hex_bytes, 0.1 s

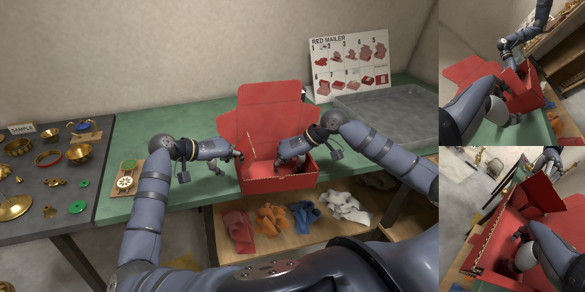R 197 586 602, -2 99 16, -100 -1 -3, 27, tips 13 17 125, 15 76 126, 6 44 74, -10 40 67, -21 39 60. L 11 514 547, 39 89 23, -86 44 -25, 31, tips 15 -15 125, 14 -80 123, 6 -43 74, -10 -40 66, -21 -39 60. Base. Camera 1444, -3 62 78, 100 4 0

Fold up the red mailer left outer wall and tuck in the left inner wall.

800800800800800800B9D8008008008008008008008008008008008008008008008107EB82D793804800A7B80080080080680D80F800800800800800800800800800800800800
